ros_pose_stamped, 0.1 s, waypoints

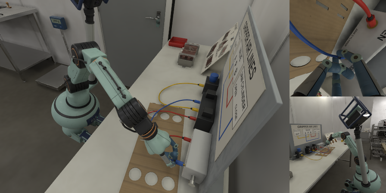R 677 -258 61, 63 0 -77, 77 0 63, 16, tips 0 28 102, 10 -1 146, -9 -2 146. Base. Camera 678 -542 618, -29 68 -67, 92 40 1
pose: {position: {x: 0.6771, y: -0.2579, z: 0.0608}, orientation: {x: 0.665, y: 0.667, z: 0.239, w: 0.237}}
gripper: {position: 0.0164}
thumb: {thumb_x: 0.0000, thumb_y: 0.0284, thumb_z: 0.1024}
index: {index_x: 0.0104, index_y: -0.0014, index_z: 0.1464}
middle: {middle_x: -0.0095, middle_y: -0.0018, middle_z: 0.1464}
base: {forward: 0.0000, left: 0.0000, turn_left: 0.000}

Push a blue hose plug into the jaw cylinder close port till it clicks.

pose: {position: {x: 0.6894, y: -0.2586, z: 0.0612}, orientation: {x: 0.662, y: 0.667, z: 0.240, w: 0.241}}
gripper: {position: 0.0021}
thumb: {thumb_x: 0.0000, thumb_y: 0.0282, thumb_z: 0.1023}
index: {index_x: -0.0009, index_y: 0.0012, index_z: 0.1426}
middle: {middle_x: -0.0020, middle_y: 0.0046, middle_z: 0.1453}
base: {forward: 0.0001, left: 0.0000, turn_left: 0.000}
